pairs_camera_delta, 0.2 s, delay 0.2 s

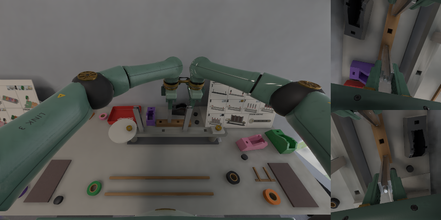R 138 -26 595, 0 69 73, 0 -73 69, 20. L 25 -26 593, -1 68 73, 0 73 -68, 19. Base. Head 0 47. Camera 593, 0 -68 -73

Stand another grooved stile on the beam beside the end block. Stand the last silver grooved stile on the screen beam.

R: position x=+7 y=-24 z=-37 rotation rx=+0.1 ry=+0.1 rz=+0.0 grip=-20 | L: position x=-6 y=-25 z=-46 rotation rx=+0.1 ry=+0.0 rz=+0.0 grip=-19
